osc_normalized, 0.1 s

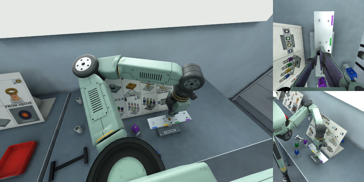R 424 -237 108, 0 0 -100, -100 0 0, 6. Base. Head -12 48. Camera 233 -16 545, 65 -14 -74, -21 -98 0

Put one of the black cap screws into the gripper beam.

[0.000, 0.000, -0.009, 0.000, 0.000, 0.000, 0.90, 0.000, 0.000, 0.000, 0.000, 0.000]
